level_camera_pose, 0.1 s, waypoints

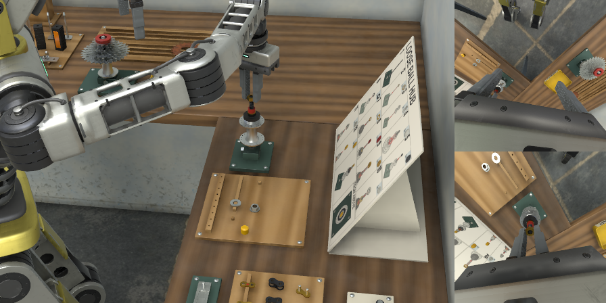R 26 881 1391, 0 100 0, -85 0 52, 16. L -222 722 1439, 0 100 0, -37 0 93, 110. Base. Camera 1046, -2 60 80, 100 3 0
R507720598500600500415500552016 L444681610500600500463500593110 B500500500

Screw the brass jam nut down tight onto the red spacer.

R507725598500600500416500554011
